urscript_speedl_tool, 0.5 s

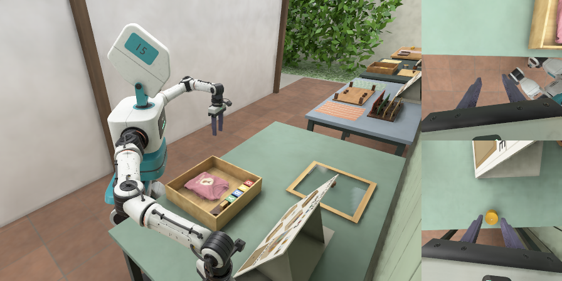R 3 747 372, -1 100 0, 61 0 -79, 52. L 24 665 1323, 0 100 0, -53 -1 -85, 60. Base. Camera 801, -1 48 88, 100 3 0

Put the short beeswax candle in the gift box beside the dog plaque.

speedl(in_tool([0.000, 0.000, 0.045, 0.00, 0.00, 0.00]), a=5) # right
rq_move(151) # right
speedl(in_tool([0.000, 0.000, 0.000, 0.00, 0.00, 0.00]), a=5) # left
rq_move(136) # left
set_base([0.000, 0.000, 0.000])
